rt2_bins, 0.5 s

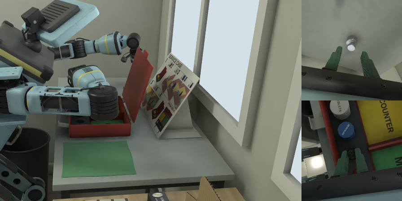R 321 21 904, 2 47 -88, 100 -5 0, 17. L 669 428 924, 27 6 -96, -21 98 1, 45. Base. Camera 275 -1501 1533, 22 91 -36, 98 -20 7

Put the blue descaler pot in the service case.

0 129 128 118 128 128 128 225 128 128 128 128 128 128 151 128 128 128
